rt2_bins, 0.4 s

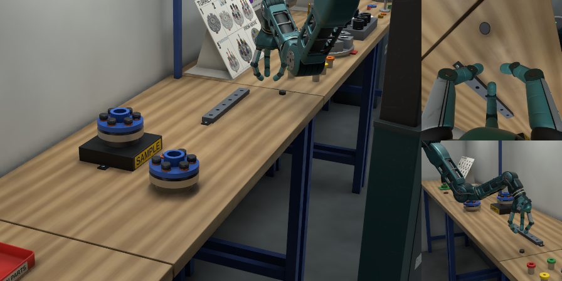R 488 -326 81, 0 0 -100, -61 79 0, 36, tips 0 -26 153, 23 13 153, -22 13 152. Base. Camera -645 1513 760, 55 -74 -39, -80 -60 1

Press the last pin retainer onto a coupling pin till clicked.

0 118 80 104 129 128 109 194 128 128 128 128 128 128 128 128 128 128 128 128
